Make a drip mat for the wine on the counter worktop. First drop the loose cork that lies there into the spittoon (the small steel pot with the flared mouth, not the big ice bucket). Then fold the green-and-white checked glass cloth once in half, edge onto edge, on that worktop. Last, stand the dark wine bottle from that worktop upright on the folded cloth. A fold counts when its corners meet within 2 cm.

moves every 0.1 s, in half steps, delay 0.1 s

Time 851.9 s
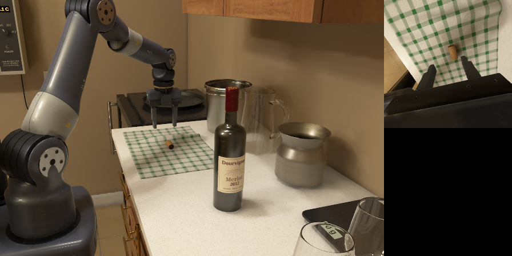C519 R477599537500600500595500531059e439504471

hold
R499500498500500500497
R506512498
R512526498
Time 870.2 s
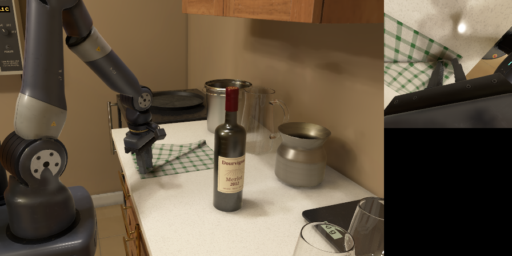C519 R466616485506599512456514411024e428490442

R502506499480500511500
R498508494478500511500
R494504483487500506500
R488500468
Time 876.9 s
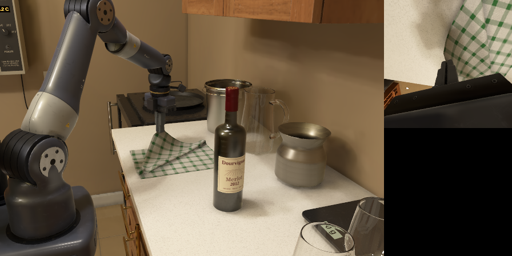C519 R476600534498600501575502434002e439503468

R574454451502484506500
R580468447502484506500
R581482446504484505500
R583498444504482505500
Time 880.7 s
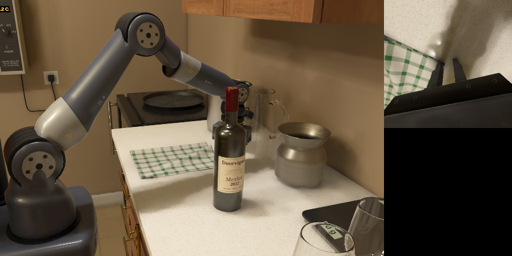C519 R532618498500600500590500456024e470516460

hold
hold
hold
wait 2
R499478498
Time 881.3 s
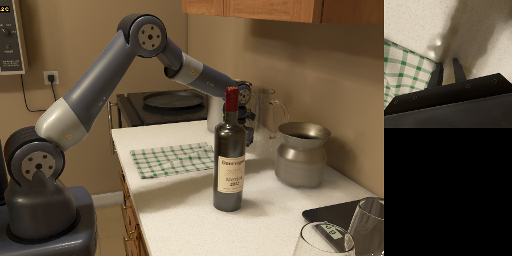C519 R532618498500600500590500456024e470517460

R497454499500502500500
R486442496500508500500
R472446492500514500500
R463464491500524500500
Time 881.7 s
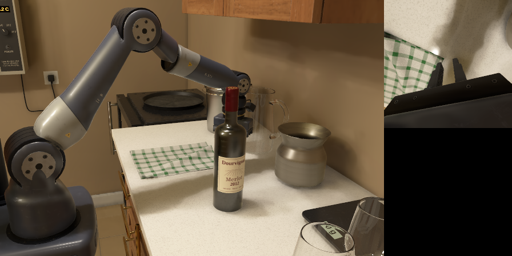C519 R529608497500600500587500451024e465511458

R458484488500534500500
R454496488500538500500
R450498487500538500500
R450498487500536500500
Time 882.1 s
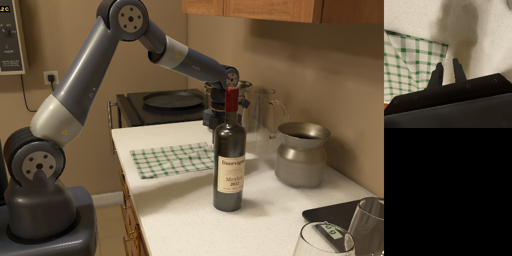C519 R520606495500600500571500430024e458506455

R450498487500536500500
R450500487500536500500
R450500487500536500500
R450500487500536500500
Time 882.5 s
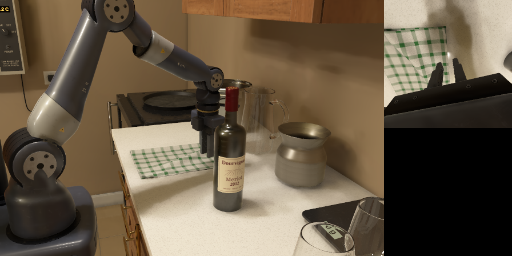C519 R510606493501600500552500415024e453502453

R447500486501536502500
R447500486501536502500
R448498488500536500500
R448498488500536500500
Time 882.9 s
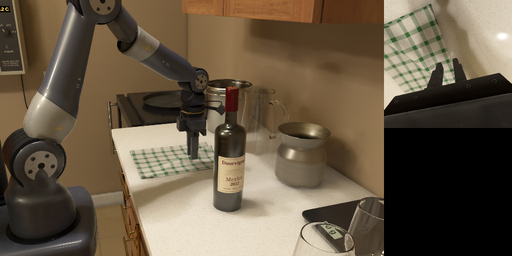C519 R498607490500600500524500403024e444497449

R447500486500536500500
R447500486500536500500
R445500486500538500500
R447500486501536502500
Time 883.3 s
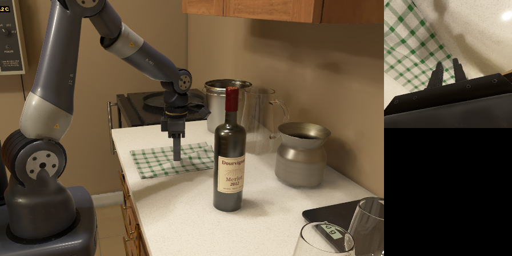C519 R486607487501600500496500400024e437493446

R445500486501536502500
R445500486500536500500
R445500486500536500500
R451504486500534500500
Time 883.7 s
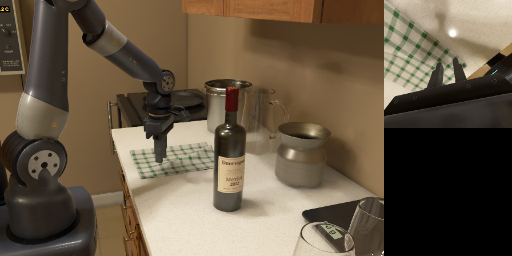C519 R475607484501600500469500405024e430491442

R461510490500530500500
R472524492501518502500
R481536494501506502500
R489540493500502500500
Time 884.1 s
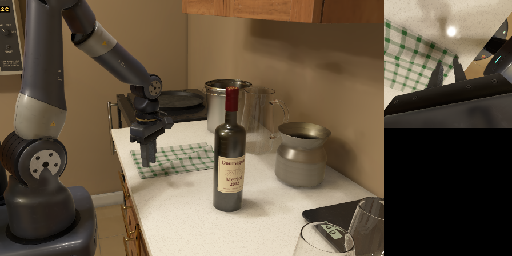C519 R468612483500600500456500410024e429491442

R492536488
R491520480
R486506471
R483498468
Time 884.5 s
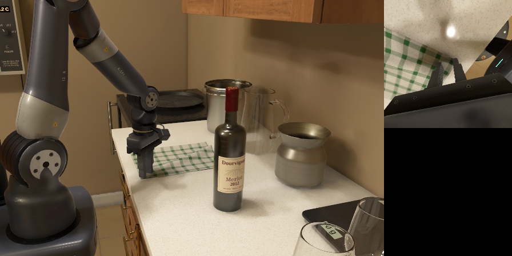C519 R466617479500600500455500411024e430491443

R483498468
R487504473
R492508482
R497506490
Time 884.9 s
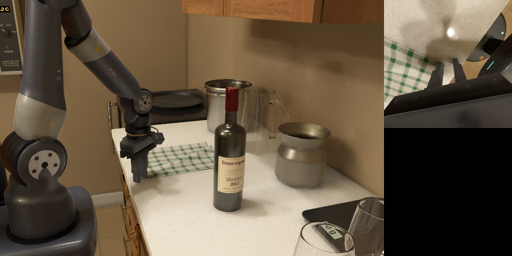C519 R463618474500600500455500410024e428490440

hold
hold
hold
R500478500
R502456499500500500503
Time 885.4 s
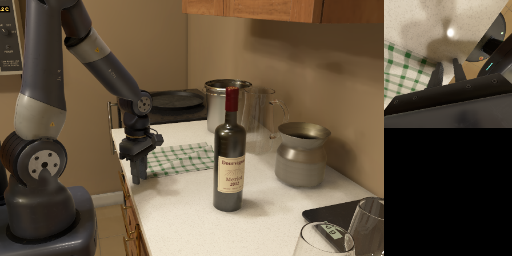C519 R463618473500600500455500410024e427490439

R509438495501500496500
R518434492501500489508
R527444491500496479500
R533458491499492471509
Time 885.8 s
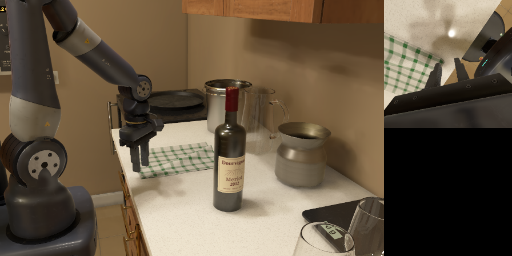C519 R466605472506600501456503410035e417488430

R538466488495492466500
R542468486495494464510
R542468486493496466500
R541466485491498465509
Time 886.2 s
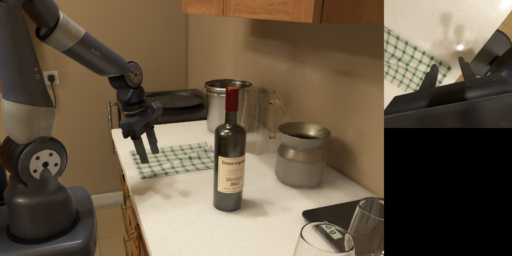C519 R474598470531595499462511408054e411488424

R543466484489498466500
R543466484489498466509
R541464485487502466500
R541464483485504467510
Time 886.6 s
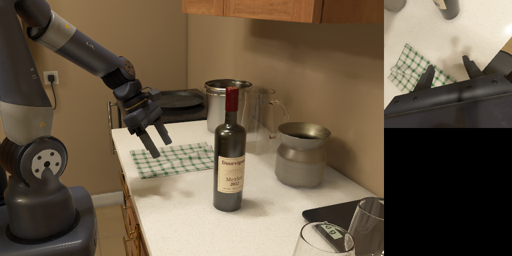C519 R483590467554584492466513407071e409488422

R543464482484504469500
R543464482482506470510
R540466481480508471500
R539470479480510471510
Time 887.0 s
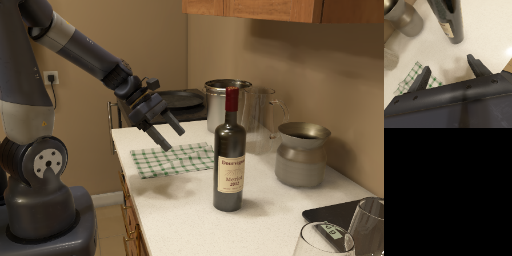C519 R491583463569570482465510407089e411488424

R541472476481512473500
R540478474481514475508
R539482473482516476500
R536488476482516478503
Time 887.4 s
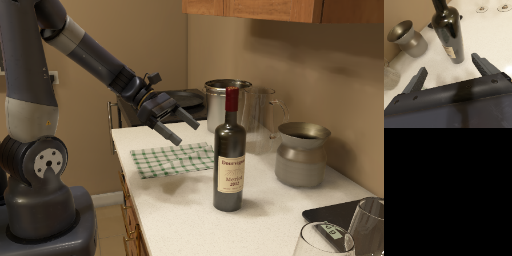C519 R501577458579549464457503410106e419488434

R527492481486514483500
R517496486491508490500
R508498491494504496500
hold
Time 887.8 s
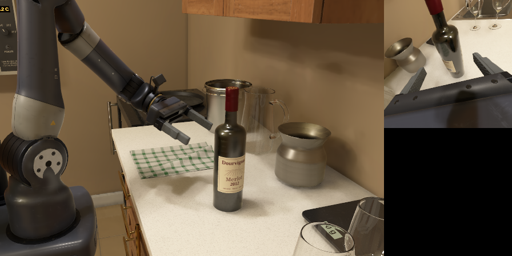C519 R506576455580538454450500413109e424490440

hold
hold
R517504486
R536508476
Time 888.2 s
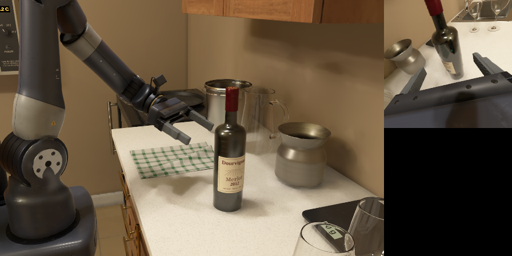C519 R507576454580537453450500414109e425490440

R550512467
R555514463
R559514462
R556514465503500501497
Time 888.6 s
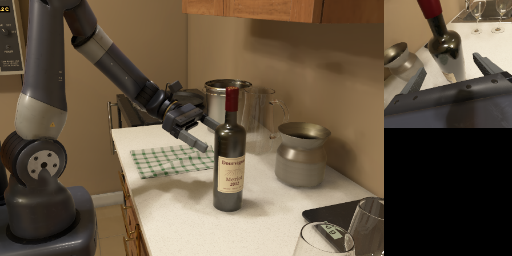C519 R518579447580537453449500414109e430491441

R545510471
R533508479500500500500
R517504488
hold
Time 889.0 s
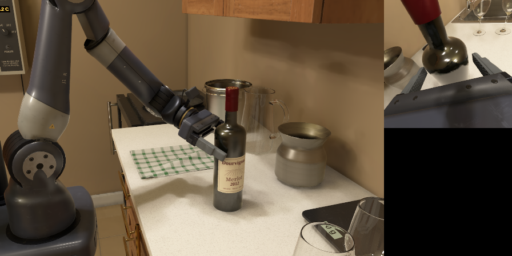C519 R527581442580538453449500414106e437492441

hold
R499498498500500500460
R499498498500500500460
R499500498500500500460
R500500500500500500460
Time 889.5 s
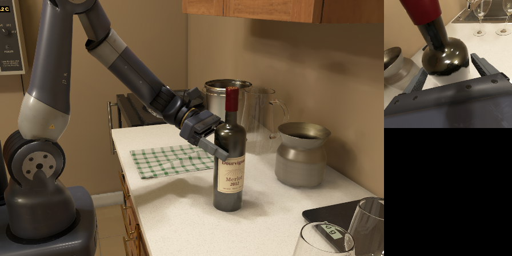C519 R527581442580538453449500414096e437492441

R500500500500500500460
R500500500502500499460
R500500500502500499490
R500500500500500500490
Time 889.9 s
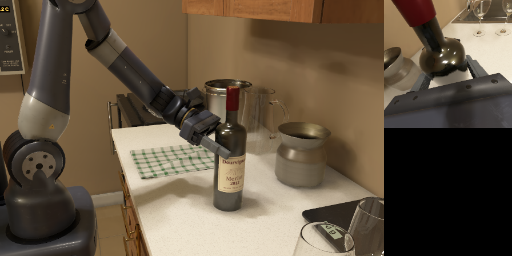C519 R527581442580538453449500414075e437492441

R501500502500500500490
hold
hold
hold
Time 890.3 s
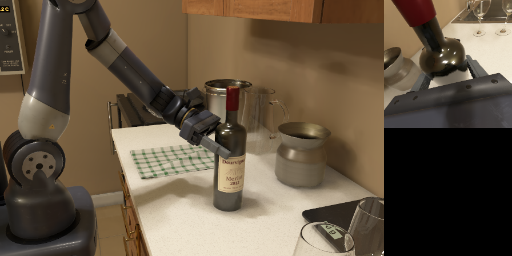C519 R527581442580537453449500414075e437492441

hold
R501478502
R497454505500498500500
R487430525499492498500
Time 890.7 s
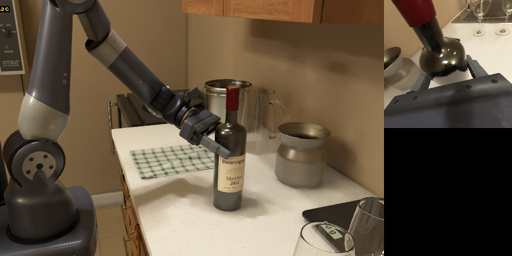C519 R527578442580538453449500414076e433491439

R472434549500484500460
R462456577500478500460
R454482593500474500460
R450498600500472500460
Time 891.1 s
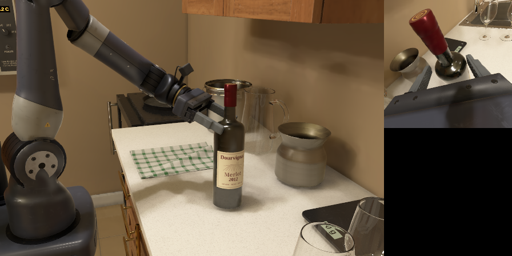C519 R520567455585538463461500408082e423489435

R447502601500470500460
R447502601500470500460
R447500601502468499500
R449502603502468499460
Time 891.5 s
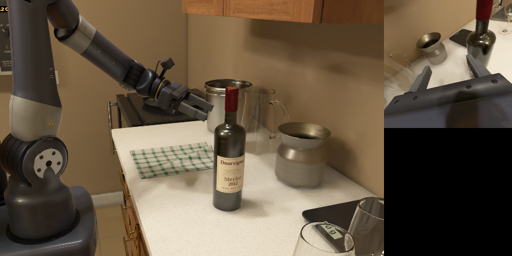C519 R510567474591537480479500402079e420489436

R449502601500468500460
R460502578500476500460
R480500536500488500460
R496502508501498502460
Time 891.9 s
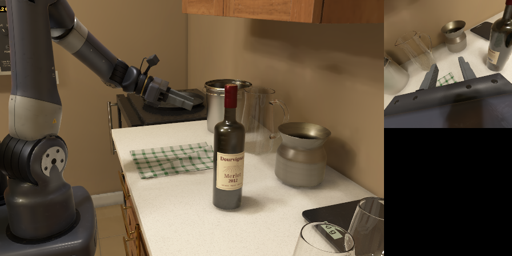C519 R499567495593537501501500400039e419489438

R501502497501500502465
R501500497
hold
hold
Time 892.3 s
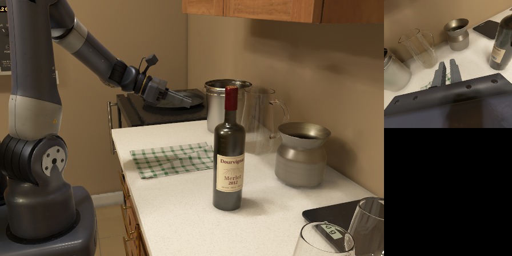C519 R499567496593538501501500400003e419489438

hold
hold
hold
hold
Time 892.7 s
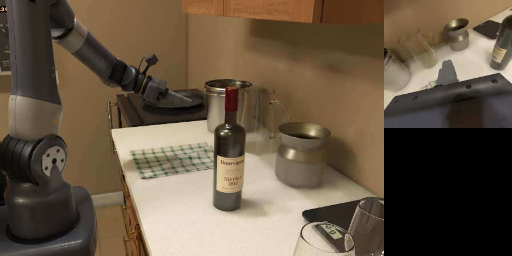C519 R499567496593538501501500400000e419489438

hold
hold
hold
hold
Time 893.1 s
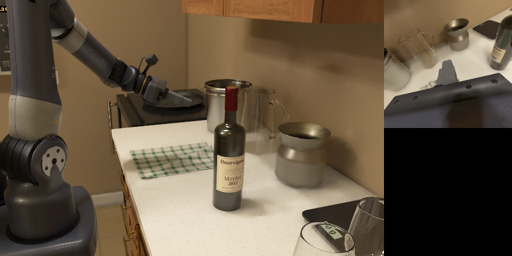C519 R499567496593538501501500400000e419489438

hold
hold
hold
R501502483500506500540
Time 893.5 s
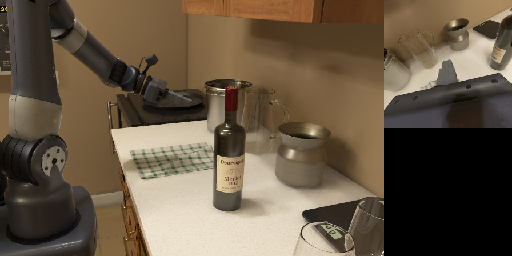C519 R499567496593538501501500400000e419489438

R499506465500514500540
R499508444500522500540
R499510431501526502540
R498512423501530502540
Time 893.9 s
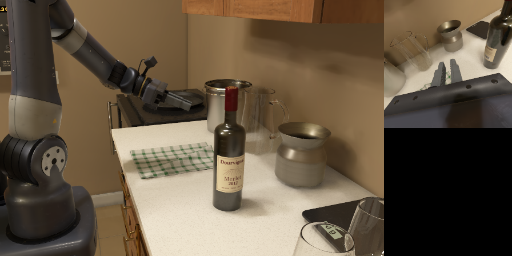C519 R499568487592538490489500401022e418489437

R497514419500532500540
R498512421499534498540
R499512425499534498540
R503512430500532500540
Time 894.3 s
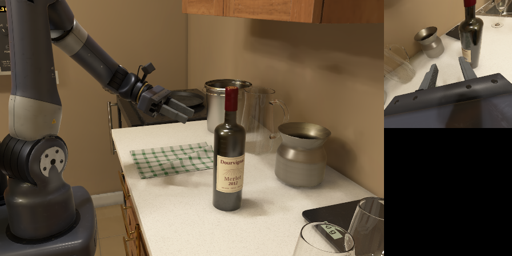C519 R499571470587538468466500406058e420489438

R509512438500530500540
R522514445500520500538
R533514452500510500500
R531510465
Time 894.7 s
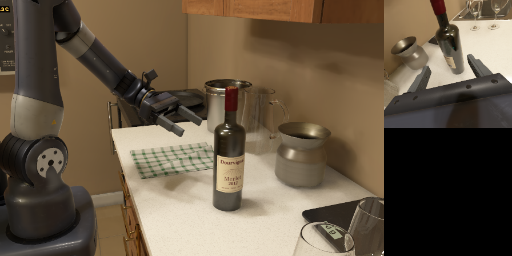C519 R502574458580538454450500414094e423489439

R524508477
R515504489
hold
hold
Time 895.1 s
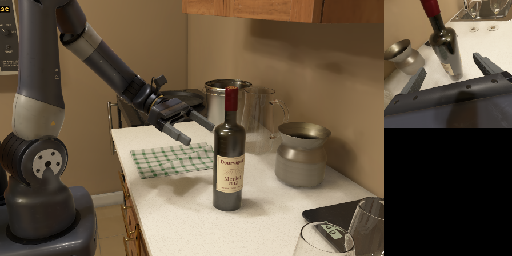C519 R507576453580538453449500414110e425490440

hold
hold
R517504488
R535508478
R549512469
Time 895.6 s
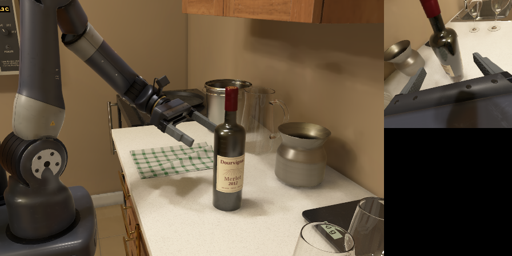C519 R510577451580538453449500414110e427490440

R555514468500500500497
R558514464
R554514466
R545510471
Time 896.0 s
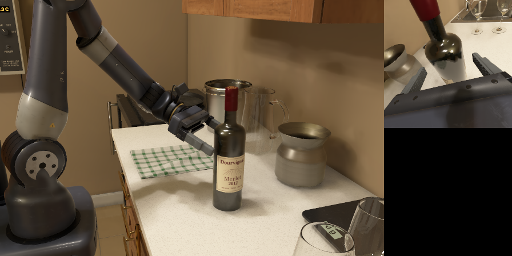C519 R523580444580538453449500414107e434492441

R533506479
R517502488
hold
hold
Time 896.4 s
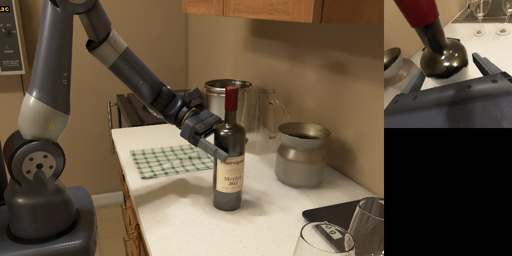C519 R527581442580538453449500414107e437492441

R497500499500500500460
R499500498500500500460
R500500500500500500460
R500498500500500500460
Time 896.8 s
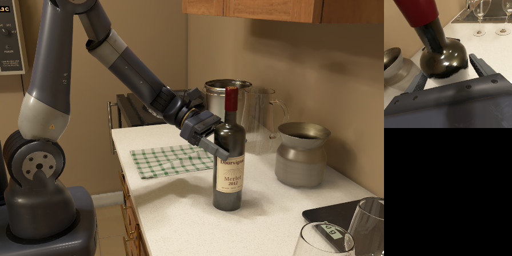C519 R527581442580537453449500414084e437492441

R499498498500500500460
R499500498500498500460
R500500500500500500490
R500500500500500500490
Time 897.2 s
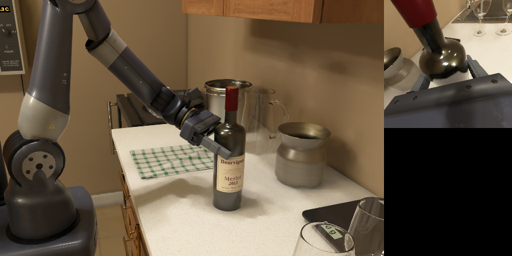C519 R527581442580537453449500414075e437492441

R500500500500500500490
hold
hold
hold
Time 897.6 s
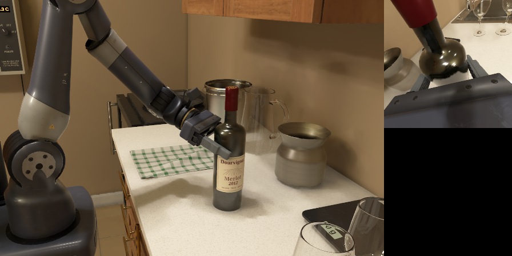C519 R527581442580537453449500414075e437492441

hold
R500486500
R500474500
R500462500
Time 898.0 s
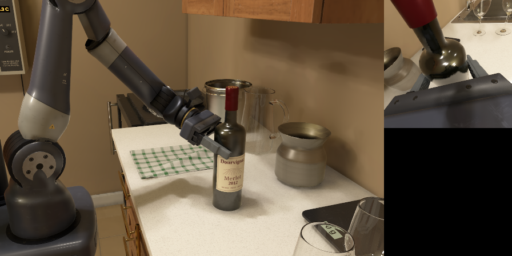C519 R527579442580538453449500414075e435492440

R497464499499500498500
R497472499
hold
hold
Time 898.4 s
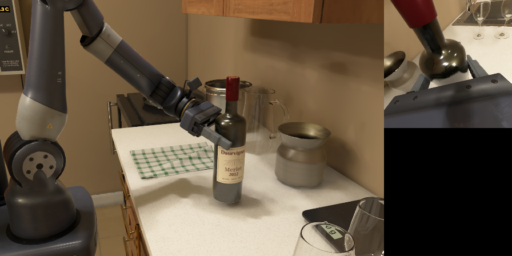C519 R527575442580538453449500414075e432491438

hold
R487488519499494498500
R476482542499488498500
R466478564500482500500
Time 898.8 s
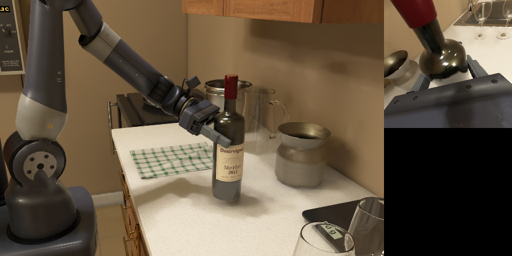C519 R525573446582537456453500412075e430490438

R461480576500478500500
R457484581499476498500
R456488584499476498500
R456492584499476498500
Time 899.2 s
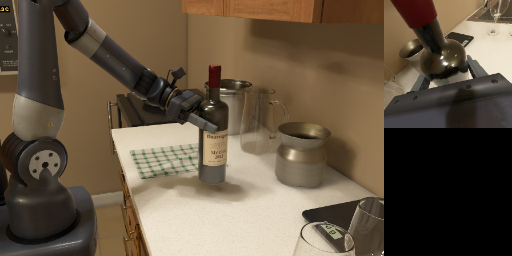C519 R516571463588538471468500405075e424489437

R458494583499474498500
R458496583500474500500
R456496584500474500500
R456494584501474497500
